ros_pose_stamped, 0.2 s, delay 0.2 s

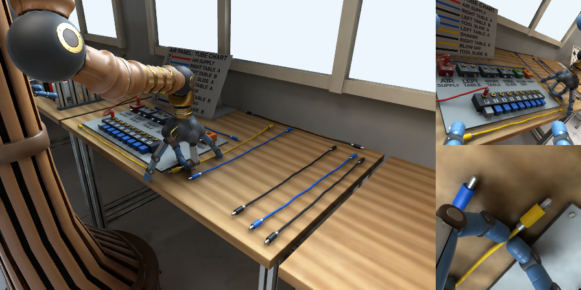R 303 -318 5, 0 0 -100, 19 98 0, 3, tips 0 -11 163, 131 0 169, 0 11 162, -130 0 169. L 121 296 244, 84 -55 2, -19 -26 95, 195, tips 0 110 179, 110 0 179, 0 -109 179, -109 0 179. Camera -221 -1006 505, 63 64 -44, 72 -70 0
right_pose: {position: {x: 0.3029, y: -0.3178, z: 0.0052}, orientation: {x: 0.095, y: 0.995, z: 0.000, w: 0.001}}
right_gripper: {position: 0.0030}
right_thumb: {thumb_x: 0.0000, thumb_y: -0.0114, thumb_z: 0.1626}
right_index: {index_x: 0.1308, index_y: 0.0000, index_z: 0.1689}
right_middle: {middle_x: -0.0004, middle_y: 0.0112, middle_z: 0.1624}
right_ring: {ring_x: -0.1303, ring_y: -0.0005, ring_z: 0.1694}
left_pose: {position: {x: 0.1213, y: 0.2964, z: 0.2442}, orientation: {x: 0.663, y: 0.228, z: 0.438, w: 0.562}}
left_gripper: {position: 0.1954}
left_thumb: {thumb_x: 0.0000, thumb_y: 0.1098, thumb_z: 0.1786}
left_index: {index_x: 0.1101, index_y: 0.0000, index_z: 0.1786}
left_middle: {middle_x: 0.0000, middle_y: -0.1094, middle_z: 0.1794}
left_ring: {ring_x: -0.1093, ring_y: 0.0000, ring_z: 0.1793}

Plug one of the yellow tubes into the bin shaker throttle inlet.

right_pose: {position: {x: 0.3026, y: -0.3182, z: 0.0029}, orientation: {x: 0.095, y: 0.995, z: 0.000, w: 0.001}}
right_gripper: {position: 0.0172}
right_thumb: {thumb_x: 0.0000, thumb_y: -0.0185, thumb_z: 0.1632}
right_index: {index_x: 0.1468, index_y: 0.0000, index_z: 0.1569}
right_middle: {middle_x: -0.0004, middle_y: 0.0192, middle_z: 0.1623}
right_ring: {ring_x: -0.1464, ring_y: 0.0003, ring_z: 0.1565}
left_pose: {position: {x: 0.1218, y: 0.2960, z: 0.2446}, orientation: {x: 0.664, y: 0.228, z: 0.437, w: 0.563}}
left_thumb: {thumb_x: 0.0000, thumb_y: 0.1103, thumb_z: 0.1787}
left_index: {index_x: 0.1102, index_y: 0.0000, index_z: 0.1785}
left_middle: {middle_x: 0.0000, middle_y: -0.1098, middle_z: 0.1792}
left_ring: {ring_x: -0.1099, ring_y: 0.0000, ring_z: 0.1795}
